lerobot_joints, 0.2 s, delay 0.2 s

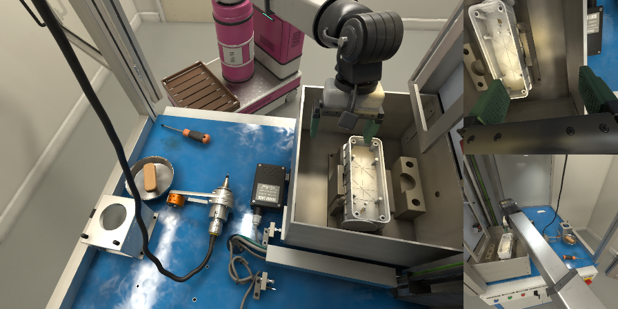R joints -70 107 325 284 -6 -93 24, 344 1071 254, 18 19 -97, 71 -70 0, 94. Camera 669 1235 697, -22 -48 -85, -83 55 -9
{"j1.pos": -70.2, "j2.pos": 106.9, "j3.pos": 324.8, "j4.pos": 284.0, "j5.pos": -6.1, "j6.pos": -93.0, "j7.pos": 24.0, "grip.pos": 100}

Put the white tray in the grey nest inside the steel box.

{"done": true}
